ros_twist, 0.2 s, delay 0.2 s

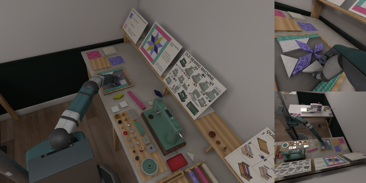R 664 -481 37, 26 14 -96, 47 -88 0, 17, tips 14 25 124, 15 70 125, 7 44 68. Base. Camera -437 -117 1247, 57 -33 -75, -43 -90 7

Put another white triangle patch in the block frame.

twist: {linear: {x: 0.004, y: -0.004, z: -0.014}, angular: {x: 0.00, y: 0.00, z: 0.00}}
gripper: {position: 0.002}
thumb: {thumb_x: 0.000, thumb_y: 0.000, thumb_z: 0.000}
index: {index_x: 0.000, index_y: 0.000, index_z: 0.000}
middle: {middle_x: 0.000, middle_y: 0.000, middle_z: 0.000}
cmd_vel: {linear: {x: 0.000, y: 0.000}, angular: {z: 0.00}}
